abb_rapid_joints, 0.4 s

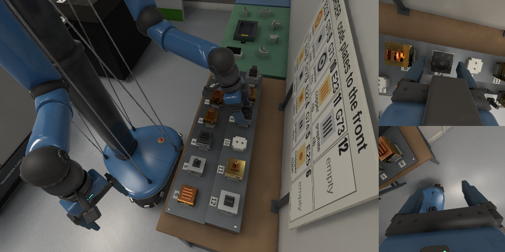R joints 41 -10 119 5 -98 155, 342 -416 131, 20 -5 -98, -25 -97 0, 94. L joints -24 20 76 -12 -74 29, 608 29 107, 41 3 -91, 7 -100 0, 80. Torso joints 831. Base. Camera 622 -439 685, -25 50 -83, 93 36 -7
T_ROB_R: MoveAbsJ [41.0,-9.7,118.7,5.3,-98.2,154.7], vmax, fine, tool0;
T_ROB_R: g_MoveTo 94.0;
T_ROB_L: MoveAbsJ [-24.0,19.6,76.1,-11.7,-74.1,28.9], vmax, fine, tool0;
T_ROB_L: g_MoveTo 79.6;
Set_torso [831.4];
Set_base [0.0,0.0,0.0];

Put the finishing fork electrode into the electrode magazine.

T_ROB_R: MoveAbsJ [40.9,-9.7,118.7,5.2,-98.2,154.8], vmax, fine, tool0;
T_ROB_L: MoveAbsJ [-22.3,15.0,92.8,-10.6,-85.7,25.0], vmax, fine, tool0;
Set_base [0.0,-0.1,0.0];
